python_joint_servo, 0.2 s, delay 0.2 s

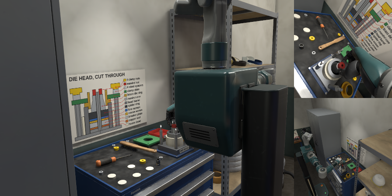R joints 106 90 -115 116 86 -46 1, 462 -333 146, -1 1 -100, 91 42 0, 10, tips 14 29 124, 15 64 125, 7 45 63, -10 43 56, -22 41 51. Torso joints 849. Base. Camera -296 634 496, 69 -70 -16, -72 -70 -4
arm.servo_j([1.856, 1.576, -2.001, 2.017, 1.500, -0.798, 0.022])
arm.gripper.move(0.010)
arm.move_thumb(0.014, 0.029, 0.124)
arm.move_index(0.015, 0.064, 0.125)
arm.move_middle(0.007, 0.045, 0.063)
arm.move_ring(-0.010, 0.043, 0.056)
arm.move_little(-0.022, 0.041, 0.051)
torso.move(0.849)
base.move(0.000, 0.000, 0.000)

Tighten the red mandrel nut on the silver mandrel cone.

arm.servo_j([1.798, 1.519, -1.969, 2.199, 0.902, -1.071, 1.105])
arm.gripper.move(0.000)
arm.move_thumb(0.017, 0.049, 0.117)
arm.move_index(0.019, 0.043, 0.117)
arm.move_ring(-0.010, 0.044, 0.055)
arm.move_little(-0.021, 0.041, 0.052)
